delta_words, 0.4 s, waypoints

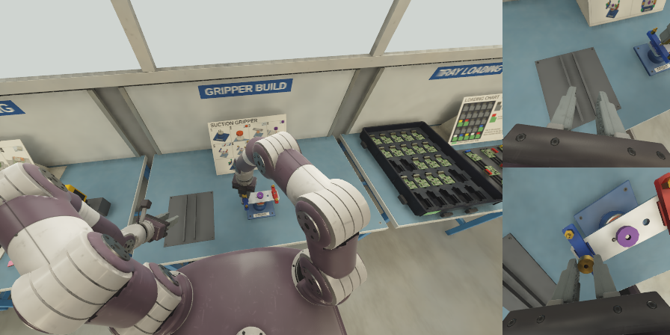R -29 757 421, -2 100 1, 98 2 -21, 24. L -311 698 282, 22 75 62, 94 1 -35, 32. Base. Camera 897, 0 80 60, 100 0 0

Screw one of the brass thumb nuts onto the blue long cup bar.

R down 10 close 24 L right 0 B500500500
